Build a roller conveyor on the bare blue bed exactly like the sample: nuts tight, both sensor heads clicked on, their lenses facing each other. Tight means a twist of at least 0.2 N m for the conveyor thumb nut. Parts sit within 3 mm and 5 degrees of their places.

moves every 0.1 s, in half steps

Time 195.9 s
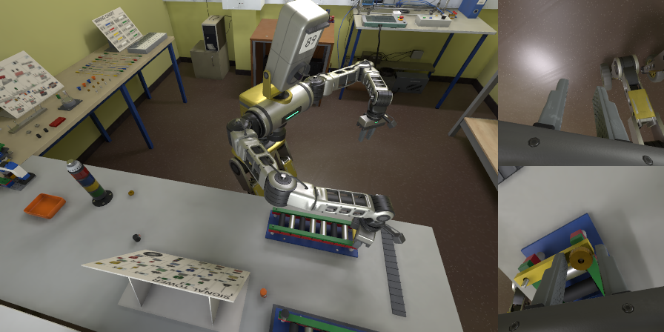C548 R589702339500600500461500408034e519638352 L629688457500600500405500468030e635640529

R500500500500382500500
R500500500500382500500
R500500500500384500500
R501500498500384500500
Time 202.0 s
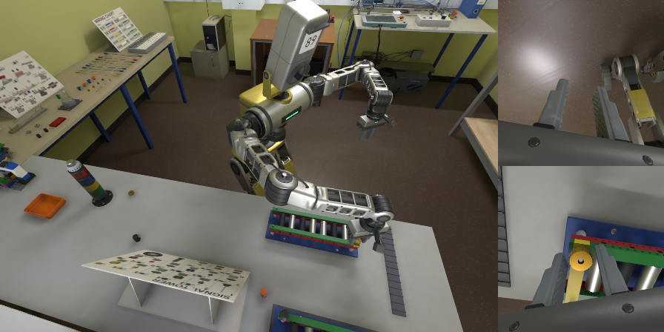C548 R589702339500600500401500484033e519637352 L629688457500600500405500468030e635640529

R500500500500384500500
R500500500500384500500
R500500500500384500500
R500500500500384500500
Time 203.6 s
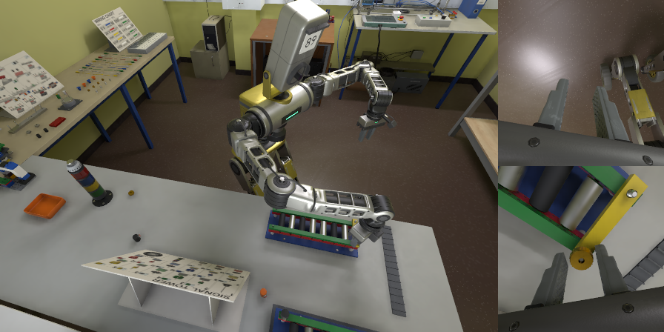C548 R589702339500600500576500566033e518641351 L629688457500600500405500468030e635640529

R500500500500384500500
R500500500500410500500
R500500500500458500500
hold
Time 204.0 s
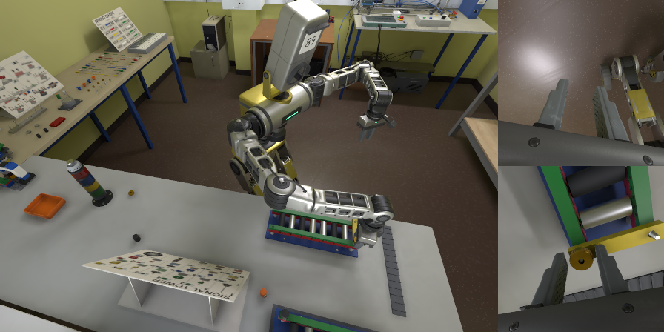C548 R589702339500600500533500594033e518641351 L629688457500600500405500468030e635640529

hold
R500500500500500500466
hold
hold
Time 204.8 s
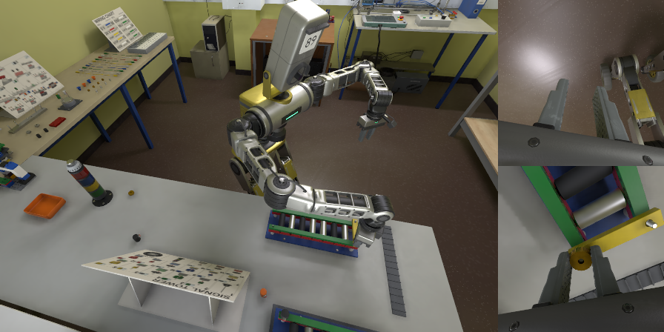C548 R589702339500600500556500583023e518641351 L629688457500600500405500468030e635640529

R500500500500614500500e502492501
R500500500500616500500
R500500500500616500500
R500500500500616500500
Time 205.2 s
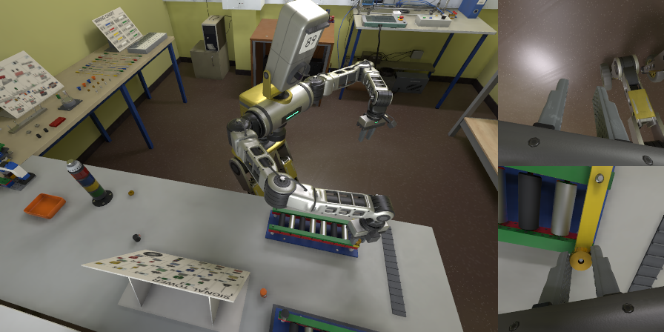C548 R589702339500600500598500519023e519640351 L629688457500600500405500468030e635640529

R500500500500618500500
R500500500500618500500
R500500500500616500500
R500500500501616498500e500490500
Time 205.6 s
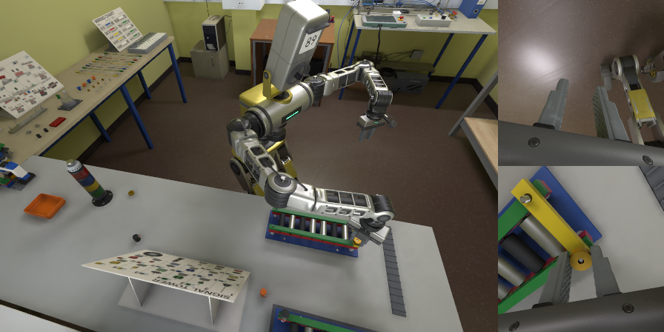C548 R589702339500600500569500427023e519640352 L629688457500600500405500468030e635640529

R500500500501616498500
R500500500500616500500
R500500500500618500500
R500500500500618500500
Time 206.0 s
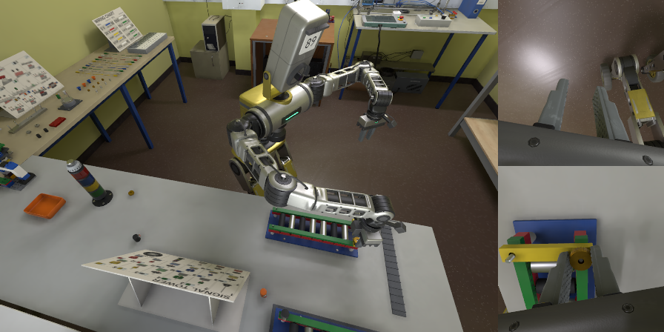C548 R589702339500600500486500401023e519639352 L629688457500600500405500468030e635641529

R500500500500616500500
R500500500500616500500
R500500500500616500500
R500500500500616500500
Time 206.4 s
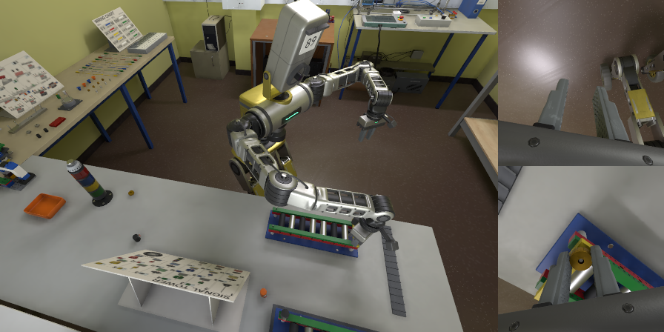C548 R589702339500600500414500449023e519638352 L629688457500600500405500468030e635641529

R500500500500618500500
R500500500500618500500
R500500500500616500500
R500500500500616500500
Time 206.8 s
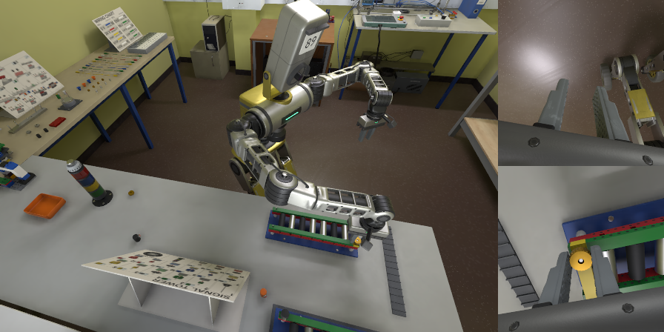C548 R589702339500600500406500535023e519637352 L629688457500600500405500468030e635641529

R500500500500618500500e499488502
R500500500500618500500
R500500500500616500500
R500500500500608500510
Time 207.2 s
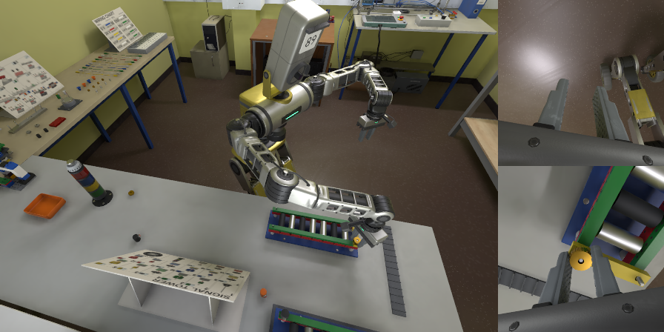C548 R589702339500600500468500595028e520636352 L629688457500600500405500468030e635640529

R500500500498566499500
R500500500500514500500
R500500500500454500500
R500500500500406500500
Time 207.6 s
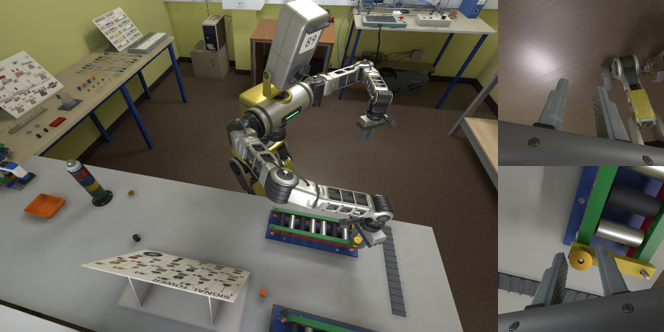C548 R589702339500600500462500592033e519635352 L629688457500600500405500468030e635640529

R500500500500386500500
R500500500500384500500
R500500500500384500500
R500500500500384500500
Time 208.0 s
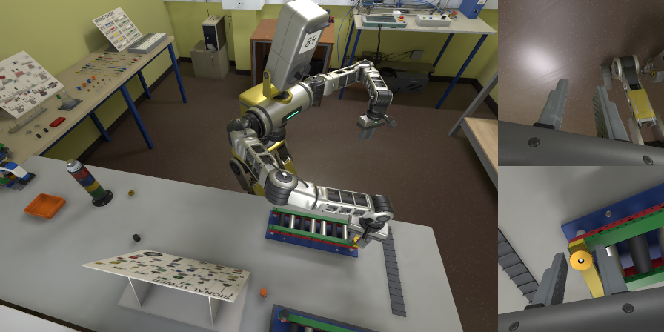C548 R589702339500600500404500529033e519637352 L629688457500600500405500468030e635640529

R500500500500384500500
R500500500500382500500
R500502500500382500500
R500500500500384500500
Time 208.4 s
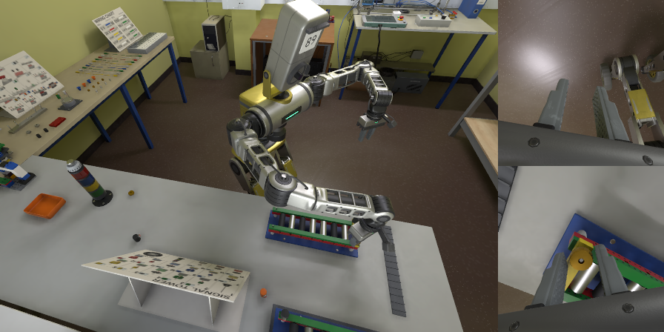C548 R589702339500600500418500443033e519638352 L629688457500600500405500468030e635640529

R498500499500384500500
R498500499500384500500
R500500500498384499500e503496499
R502500501498382499500
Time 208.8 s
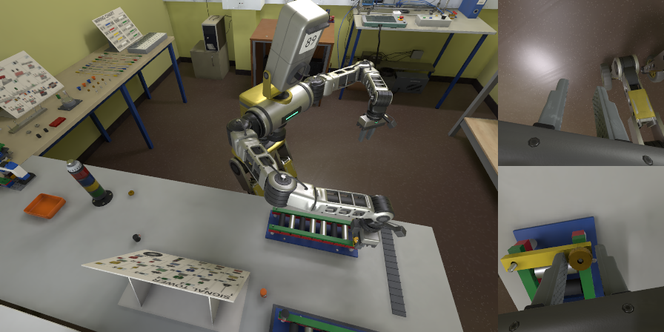C548 R589702339500600500482500402033e519639352 L629688457500600500405500468030e635640529

R502498501500382500500
R500500500502384501500
R500500500500384500500
R500500500500384500500
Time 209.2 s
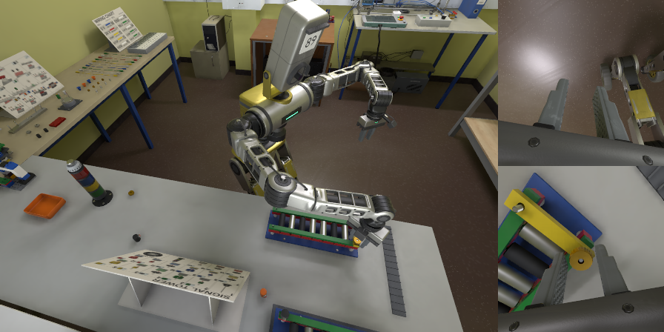C548 R589702339500600500574500433033e519640352 L629688457500600500405500468030e635640529

R498500499500384500500
R500502500500382500500
R500500500500382500500
R500500500500384500500
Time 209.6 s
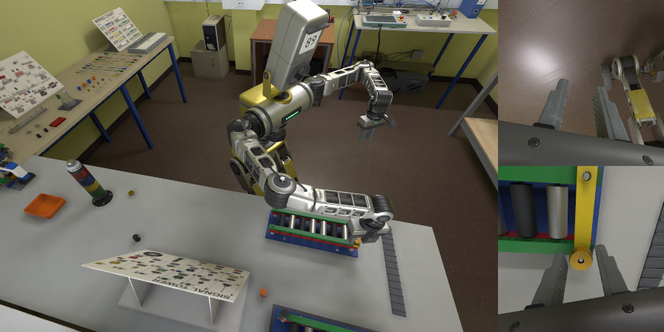C548 R589702339500600500599500516033e519641351 L629688457500600500405500468030e635640529

R500500500500384500500
R500500500500384500500
R500500500500384500500
R500500500500390500500
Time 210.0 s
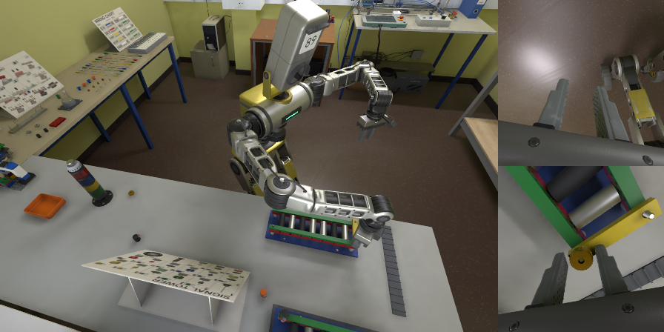C548 R589702339500600500550500586033e518642351 L629688457500600500405500468030e635640529

R500500500500432500500
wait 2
R500500500500500500500
hold
R500500500500500500466
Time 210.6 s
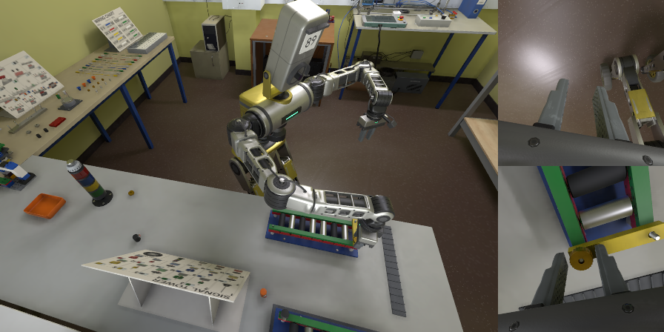C548 R589702339500600500532500595033e518642351 L629688457500600500405500468030e635640529

hold
hold
hold
R500500500499508502500
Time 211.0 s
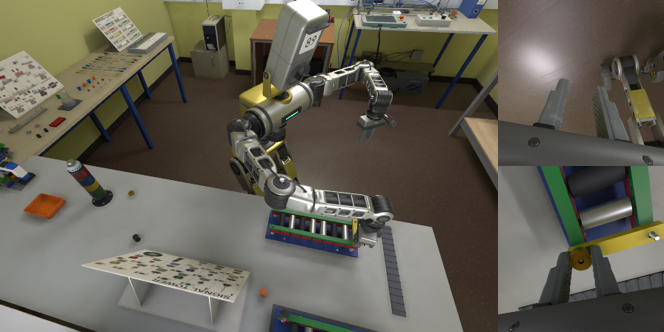C548 R589702339500600501532499595023e518642351 L629688457500600500405500468030e635640529

R500500500499550502500e501492503
R500500500500594500500
R500500500498612499500
R500500500500616500500
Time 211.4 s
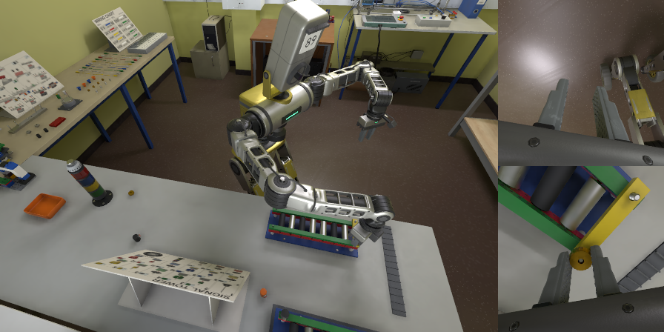C548 R589702339500600500580500560023e519641351 L629688457500600500405500468030e635640529

R500500500500618500500
R500500500500618500500
R500500500500616500500
R500500500500616500500
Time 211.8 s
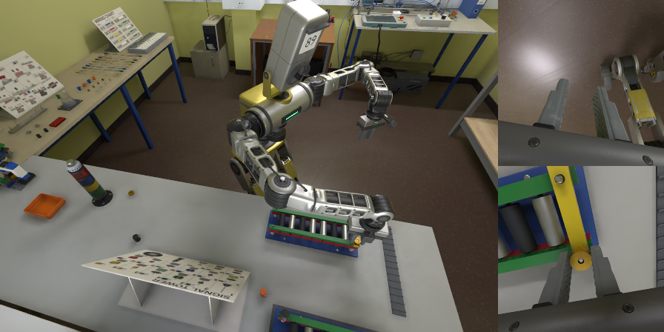C548 R589702339500600500597500475023e519641351 L629688457500600500405500468030e635640529

R500500500500616500500e502490501
R500500500500618500500
R500500500500618500500
R500500500500616500500
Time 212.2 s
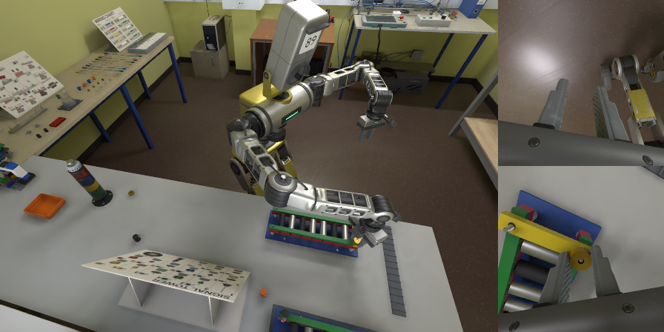C548 R589702339500600500531500405023e519639352 L629688457500600500405500468030e635640529

R500500500500616500500
R500500500500618500500
R500500500500620500500
R500500500500618500510
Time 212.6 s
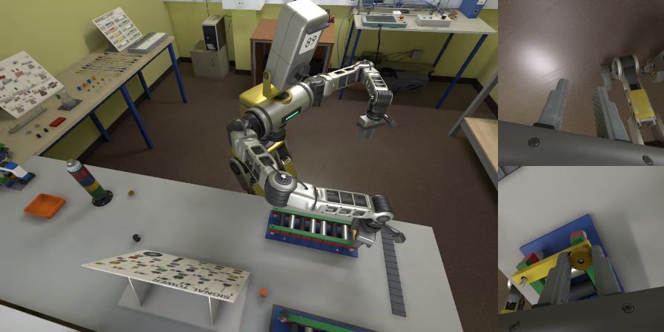C548 R589702339500600500445500416029e519639352 L629688457500600500405500468030e635640529

R500500500500618500506
R500500500500618500466
R500500500500618500500e499488502
R500500500500618500500
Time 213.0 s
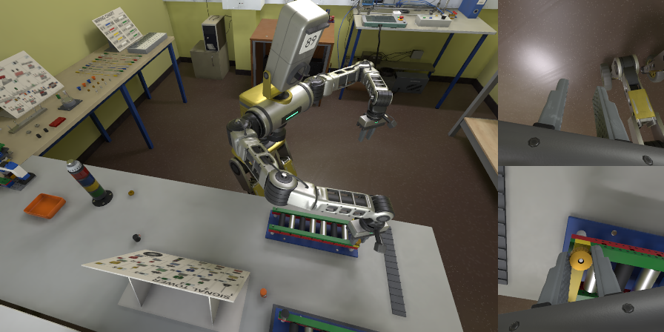C548 R589702339500600500400500491025e519637352 L629688457500600500405500468030e635640529

R500500500500618500500
R500500500500618500506
R500500500500618500500
R500500500500618500490
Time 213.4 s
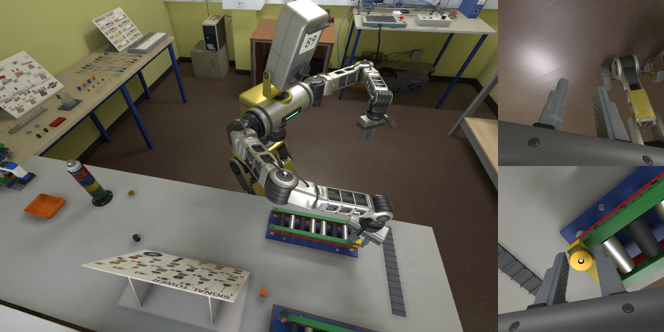C548 R589702339500600500431500572030e519636352 L629688457500600500405500468030e635640529

R500500500500618500469
R500500500500610500500
R500500500500568500500
hold
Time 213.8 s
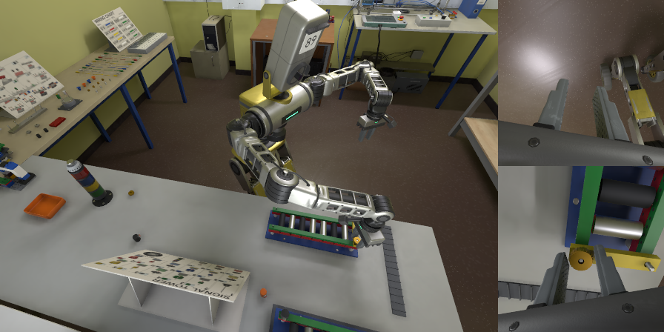C548 R589702339500600500487500599024e519636352 L629688457500600500405500468030e635640529

hold
R500500500500500500500
hold
hold
R500500500500500500510
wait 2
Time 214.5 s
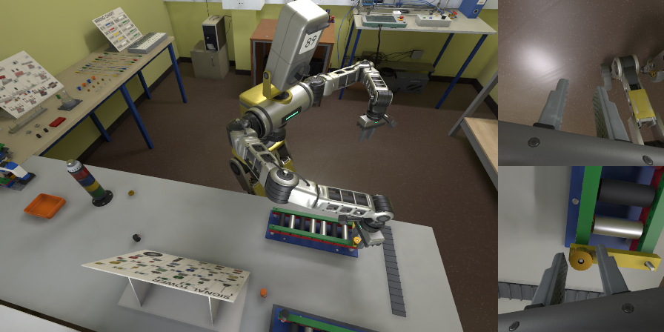C548 R589702339500600500487500599034e519636352 L629688457500600500405500468030e635640529

hold
R498488499
R496470500
R469462500
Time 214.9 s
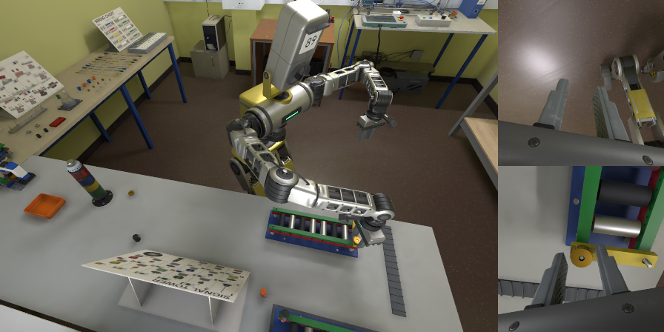C548 R589699339500600500487500599034e519634352 L629688457500600500405500468030e635640529

R430468500
R401480498e398472471
R387494497
R382500499
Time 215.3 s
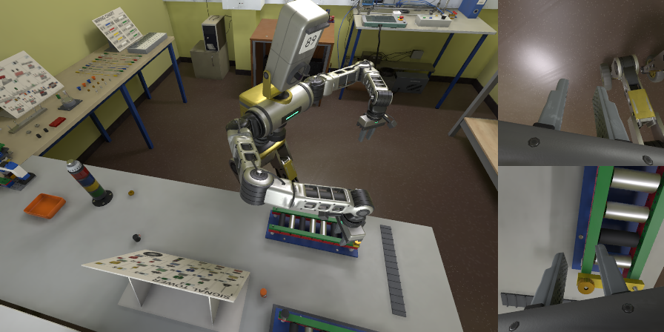C548 R569695339500600499487501599034e498629346 L629688457500600500405500468030e635640529

R379502499
R379502499
R380504498
R380504498
